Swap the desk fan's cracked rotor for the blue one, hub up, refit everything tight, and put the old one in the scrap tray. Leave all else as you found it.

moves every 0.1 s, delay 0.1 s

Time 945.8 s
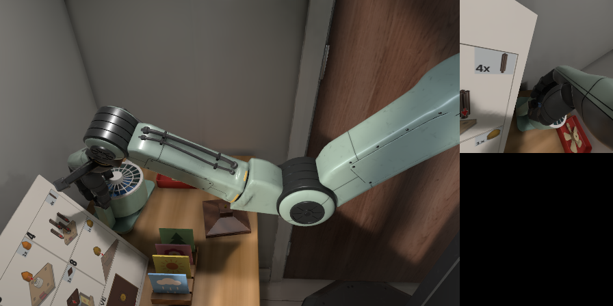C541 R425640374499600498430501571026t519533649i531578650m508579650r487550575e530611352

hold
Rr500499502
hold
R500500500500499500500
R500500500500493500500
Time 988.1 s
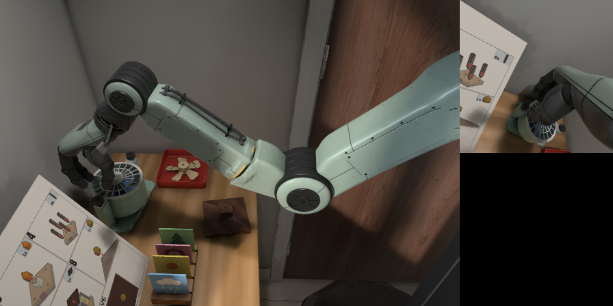C541 R428627375500600499404500529029t519532649i531580650m508580650r487549580e531612359

R531495511t500492500i500508500m500508500
R533497514t500490500i500510500m500510500
R535497516500501499500t500489500i500511500m500511500
R536496516t500489500i500511500m500511500
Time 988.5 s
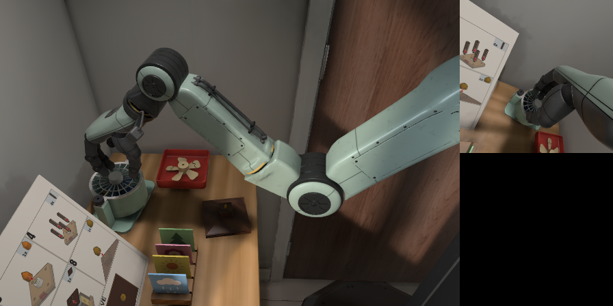C541 R441624380500600499404500529045t519524649i531588650m508588650r487549580e539617361

R536496516500501499500t500488500i500511500m500511500
R537496515t500488500i500511500m500511500
R537496514500501499500t500489500i500511500m500511500
R538498513t500489500i500511500m500511500
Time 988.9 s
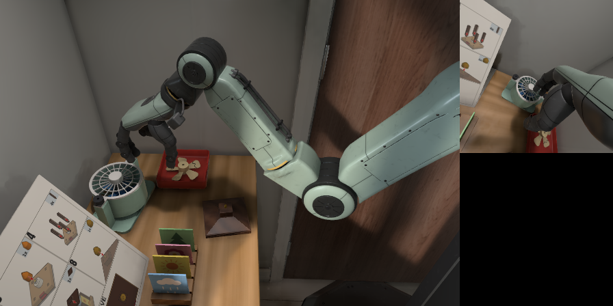C541 R457622387499600499405500530074t519510649i531603650m508603650r487549580e547622363

R539502512500501499500t500489500i500511500m500511500
R538504509t500489500i500510500m500511500
R537504506500502499500t500490499i499507501m500511500
R537506505t501492498i499504500m500509499
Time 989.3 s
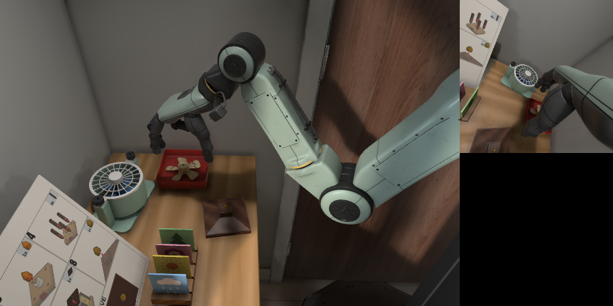C541 R474622392499600499405499531103t519495649i531618650m508617650r487549580e558627364

R536507505i500505499m500505500
R535507507499501499500m500502500
R534507508t500499500
R532506507500501499500
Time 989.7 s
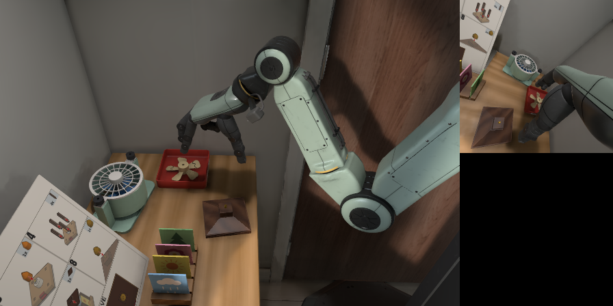C541 R490624394499600499406499533115t520487647i531624650m508626650r487549580e569632363

R531505506500502499500
R528504505
R525503505500501499500
R522503504
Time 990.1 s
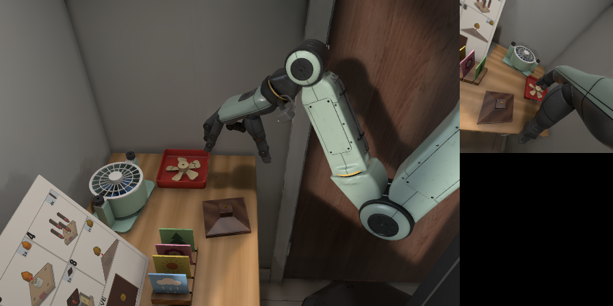C541 R504626397499600499406500535115t520487647i531626649m508626650r487549580e579635360

R520504503
R516503502
R513502502500501500500
hold
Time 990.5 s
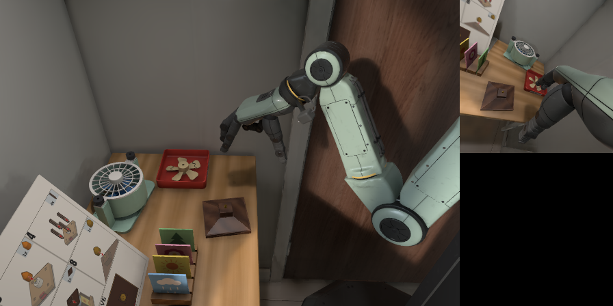C541 R512628399499600499407500536115t520487648i531626649m508626650r487549580e585636358

R502500500
R500500500500500499500
hold
hold
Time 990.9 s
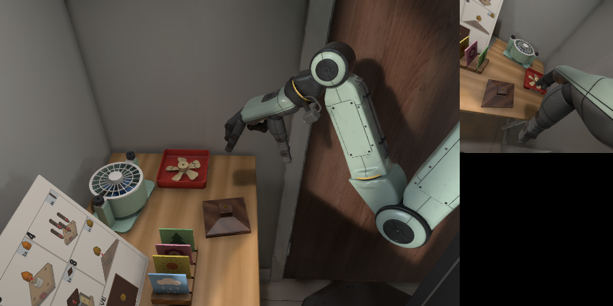C541 R514628399500600499407500537115t520487648i531626649m508626650r487549580e586636357

hold
hold
hold
hold
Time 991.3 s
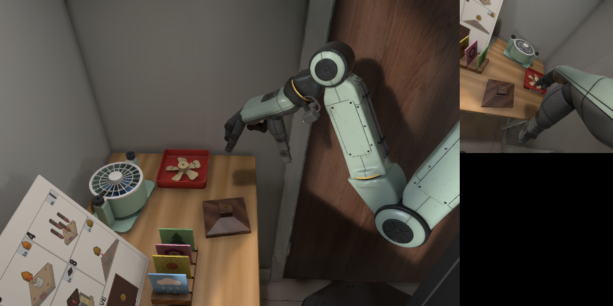C541 R514628399500600499407500537115t520487648i531626649m508626650r487549580e586636357

hold
hold
hold
hold
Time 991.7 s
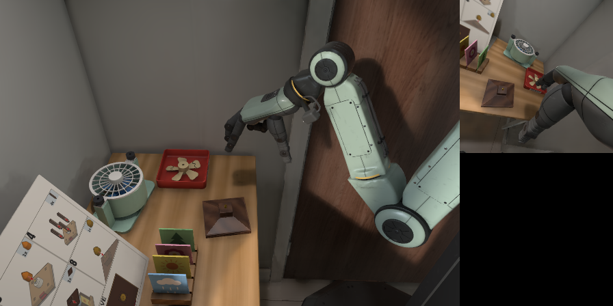C541 R514628399500600499407500537115t520487648i531626649m508626650r487549580e586636357

done
